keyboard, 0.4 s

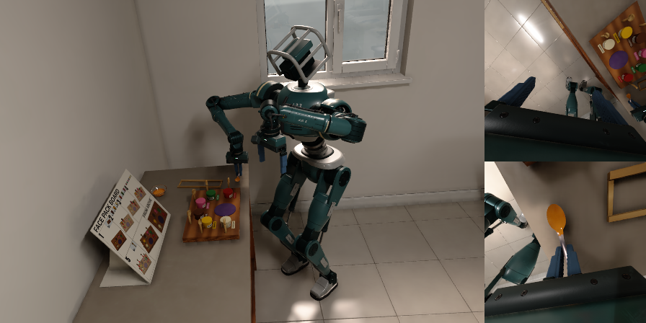R -104 987 1700, 0 100 2, -99 0 13, 8. L 52 666 1196, 0 100 0, -59 0 81, 110. Base. Camera 1017, -4 47 88, 100 9 0

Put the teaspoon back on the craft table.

R> d6 f8 w2 e2 x8
